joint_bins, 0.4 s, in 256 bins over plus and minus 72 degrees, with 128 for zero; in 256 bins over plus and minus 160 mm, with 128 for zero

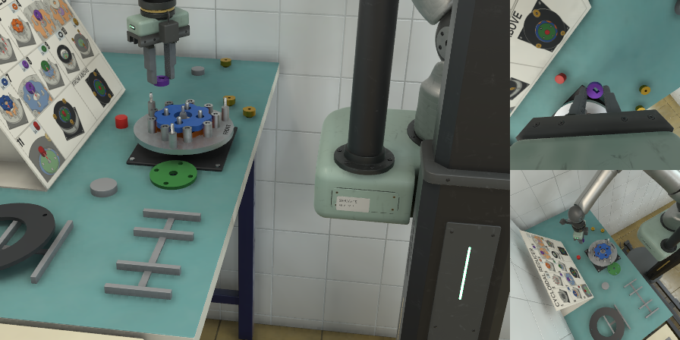R joints -36 54 52 89 -48 60 53, 246 542 87, 1 1 -100, 75 -66 0, 30. Torso joints 532. Camera -1028 182 614, 86 12 -49, 14 -99 1

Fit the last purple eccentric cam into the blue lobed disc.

130 109 135 158 134 118 143 0 128
